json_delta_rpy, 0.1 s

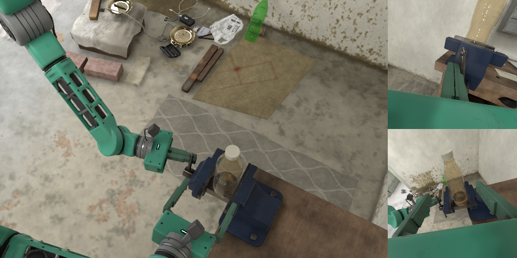R 415 -94 234, 39 87 -30, 91 -42 -3, 103. L 387 64 80, 99 -17 -2, -17 -99 -1, 0. Base. Camera 400 -356 986, -3 49 -87, 100 7 0

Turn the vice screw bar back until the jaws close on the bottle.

{"left": {"position": {"x": -8.0, "y": -16.8, "z": -2.5}}, "base": {"forward": 0.2, "left": 0.2, "turn_left": 0.0}}
